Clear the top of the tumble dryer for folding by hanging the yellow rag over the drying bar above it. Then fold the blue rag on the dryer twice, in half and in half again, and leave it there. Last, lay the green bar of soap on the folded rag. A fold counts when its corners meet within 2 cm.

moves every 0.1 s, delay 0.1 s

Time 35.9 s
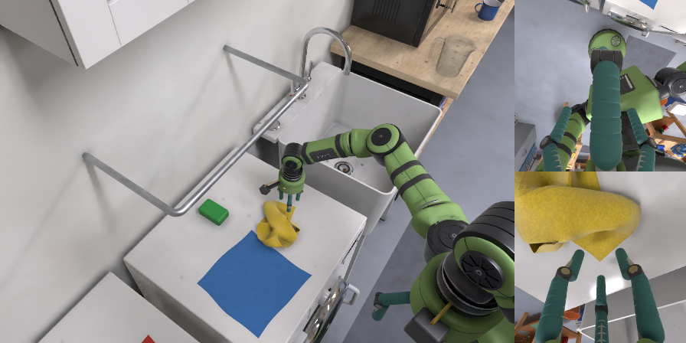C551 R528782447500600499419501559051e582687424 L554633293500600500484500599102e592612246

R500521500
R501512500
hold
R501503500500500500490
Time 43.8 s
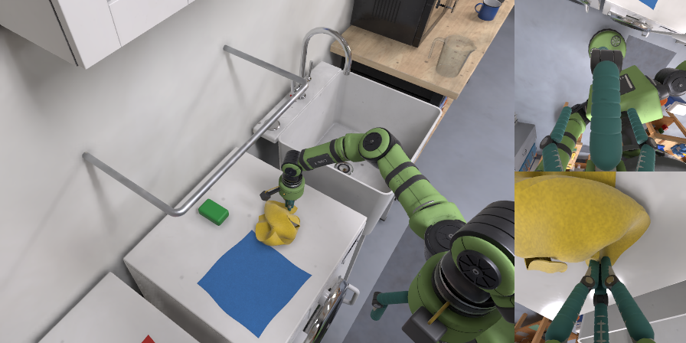C551 R529786447500600500419501558004e581688424 L553633293500600500484500599102e592612246

R520445487501509501500
R525444480501515501500e554489504
R526442475500519501500
R524442473500521502500
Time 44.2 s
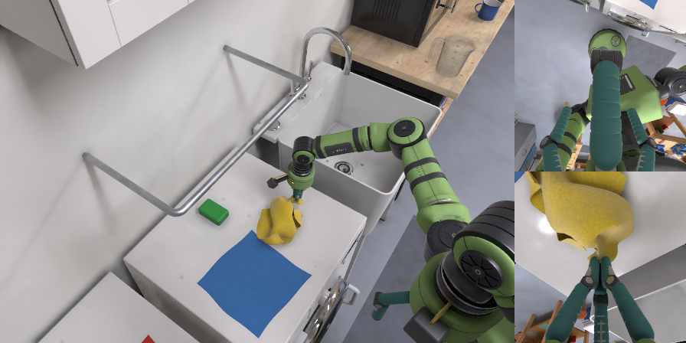C551 R535767443499600501424498565005e598682426 L554633293500600500484500599102e592612246

R520440471501521503500
R516439471501522503500
R510437474501521503500e525494495
R505435478500521504500e514499497
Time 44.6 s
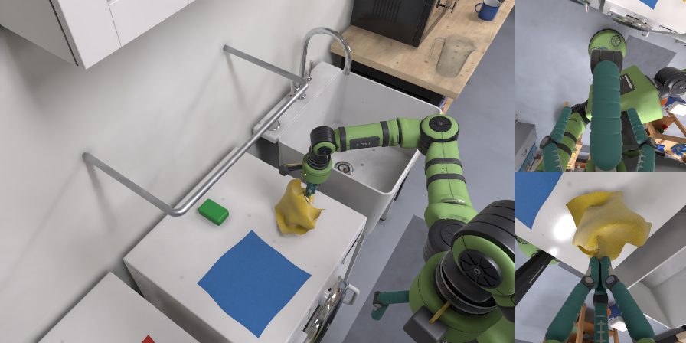C551 R542746433495600503443495582005e614679425 L554633293500600500484500599102e592612246

R500433484500520505500 Le500500500
R497432489500520505500
R495432493500519505500e491489501
R493431494500518505500e486479501
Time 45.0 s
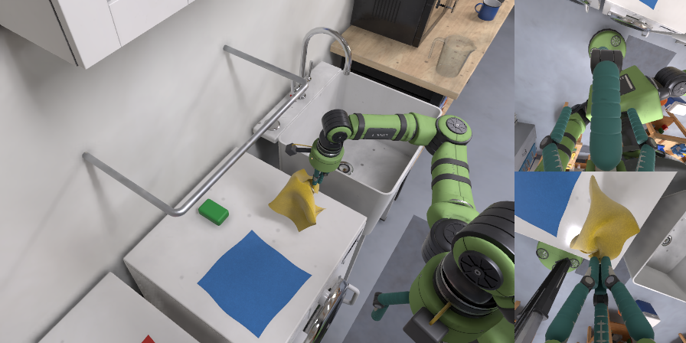C551 R543723427491599506466491593005e617679424 L554633293500600500484500599102e592611246

R492431494499518505500e486468499
R492431494499518505500e486464497
R491432495500518505500e485461495
R489433497500518505500e485456491
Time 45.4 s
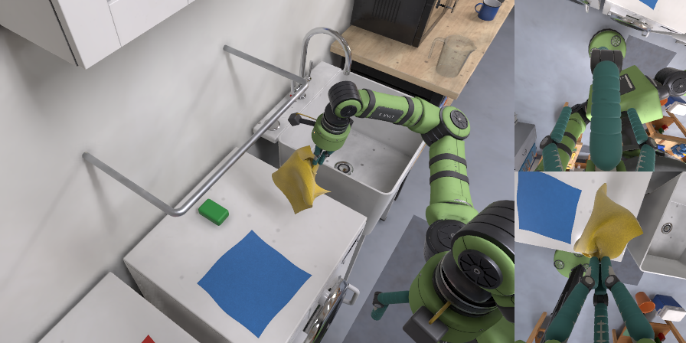C551 R541699425486599509488489599005e613670424 L554633293500600500484500599102e592612246

R481437504500516505500e483449486
R472441512500513505500e481441479
R460451522501508505500e471446478
R455462527502504505500e463459480
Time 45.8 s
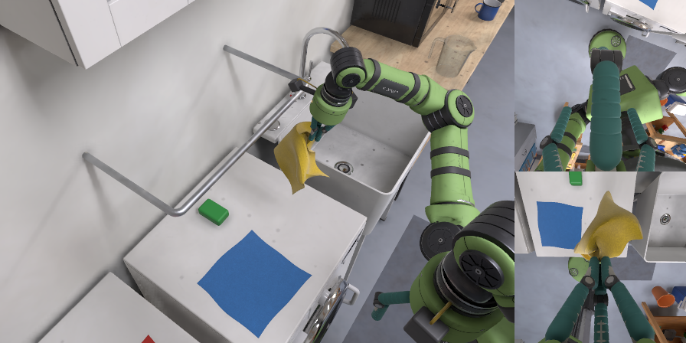C551 R536677427483598513508489599005e607653419 L554633293500600500484500599102e592612246

R464478521
R480491512
hold
hold
